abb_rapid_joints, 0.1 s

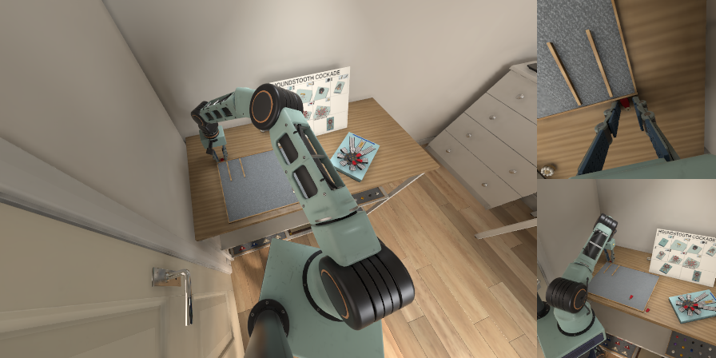R joints -33 72 34 61 -44 53 -138, 473 500 27, 9 5 -99, -49 87 0, 30. Torso joints 430. Base. Camera -14 150 730, 50 11 -86, 22 -98 0
MoveAbsJ [-32.7,71.7,34.4,61.3,-44.1,53.1,-138.1], vmax, fine, tool0;
g_MoveTo 29.7;
Set_torso [429.9];
Set_base [0.0,0.0,0.0];

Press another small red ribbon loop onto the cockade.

MoveAbsJ [-32.6,71.7,34.3,61.6,-44.3,52.7,-138.0], vmax, fine, tool0;
Set_base [-0.1,-0.2,0.0];
